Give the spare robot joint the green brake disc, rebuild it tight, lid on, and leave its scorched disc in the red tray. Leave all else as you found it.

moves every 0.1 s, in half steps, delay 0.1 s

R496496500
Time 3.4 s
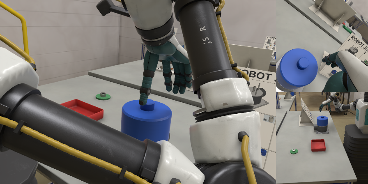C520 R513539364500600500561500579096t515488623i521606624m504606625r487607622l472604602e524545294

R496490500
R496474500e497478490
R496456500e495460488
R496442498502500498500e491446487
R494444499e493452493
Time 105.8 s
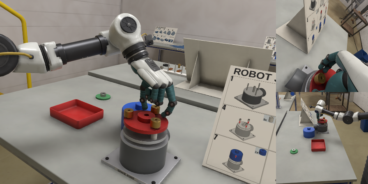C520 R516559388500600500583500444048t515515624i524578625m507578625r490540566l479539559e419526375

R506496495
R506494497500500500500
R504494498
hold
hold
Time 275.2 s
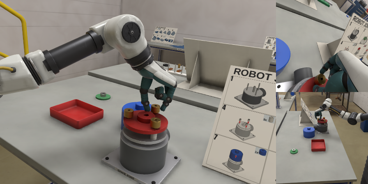C520 R516558389499600501595500531018t516524624i515569625m506544567r490542559l479539553e421534353

R496496498500522500500m500501504r500500503
R496496498500556502500m500500502r500500502l500500502
R494496501500580502500m500500502r500500502l500500502
R496494500498590502500m500500502
R496496500498586500500r500500502l501500502
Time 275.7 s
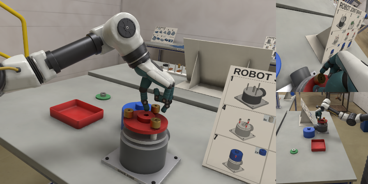C520 R516558388499600502600501493018t515524624i515570625m506544572r490541565l478539557e420535359

R496496500498580500500r500499501
R496496498498570500500m500499501l500500502
R496494498498544500500l500500501
hold
hold
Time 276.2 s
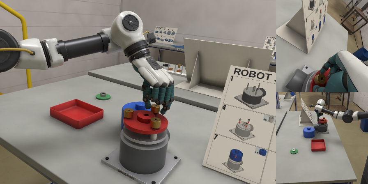C520 R517558388499600502581502442018t515524624i515570625m507543574r490540566l479539559e420524375

R494496499500500500500
hold
Rt499505500i500495500
hold
Rt500505500i500495500
Rt500503499
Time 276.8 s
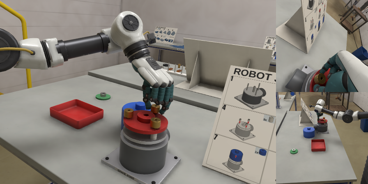C520 R516558388499600502581502442013t515527624i515567625m507543574r490540566l479539559e419524376

Rt501507498i501493498m500500498r500501498l500500499
Rt501511497i502489497m500500497r500500497l501500497
Rm500500497
Rm500500497r500500497
Rt501510497m500500497r500500497l501500498
Rm500500497l500500498
R496496498500484500500m500500497r500500497l500500498
